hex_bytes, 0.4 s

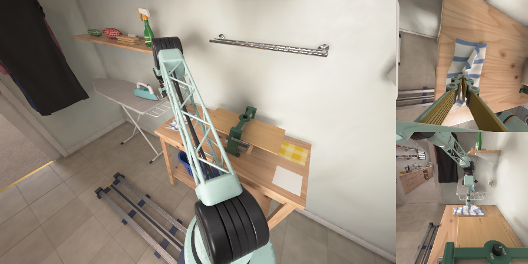R -166 688 1004, 32 92 -22, 77 -39 -51, 1. Camera 749, 0 67 75, 100 0 0

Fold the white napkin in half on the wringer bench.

8027EF7FA7D381680EFFF
